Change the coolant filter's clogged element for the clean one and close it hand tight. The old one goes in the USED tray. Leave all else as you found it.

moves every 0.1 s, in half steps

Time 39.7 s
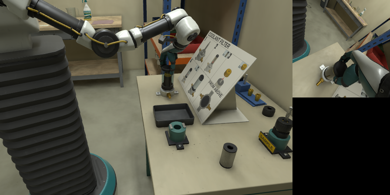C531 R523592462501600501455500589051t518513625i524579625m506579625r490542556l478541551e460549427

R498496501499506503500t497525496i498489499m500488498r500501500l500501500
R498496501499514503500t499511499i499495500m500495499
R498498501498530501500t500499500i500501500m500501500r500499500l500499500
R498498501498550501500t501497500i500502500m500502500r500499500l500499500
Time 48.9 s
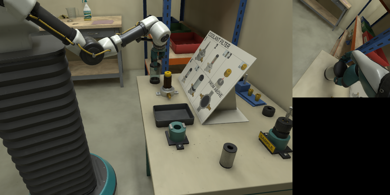C531 R509600496500600500495500600051t516512624i524578625m507579625r490543556l478541551e440562445

R496496502t500506500i499497500m500497500
R496490500t499499500i500501500m500501500
R496476500t499497500i501503500m500503500
R499456498500502500500t500496500i500505500m500505500
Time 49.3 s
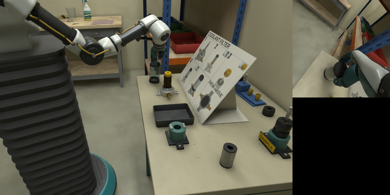C531 R508598496500600500495500600057t515509625i524580625m507581626r490543556l478541551e439562445

R503440492497516504500t500494500i500508500m500508500r500498503l500500503
R509434482495534507500t500497500m500506500r500497504l500499503
R514446473494552510500r500498506l501498506
R517464467492560511500t500501500r500499503
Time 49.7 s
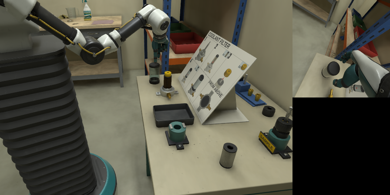C531 R511587492495600498520503598067t515505625i524587625m507588626r490540561l479540556e440562445

R518478464490564512500r500500502l500500503
R518480464490566512500r500500502l500500502
R517480467491566509500
R516482468491566509500r500500502
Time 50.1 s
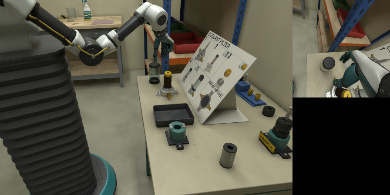C531 R514584485486599496559512580067t515506625i524588625m507588626r490540564l478539559e439563445

R514484469491566509500r500500502l501500501
R513486467492566506500r500500502
R512488470494566505500
R508488471493566503500
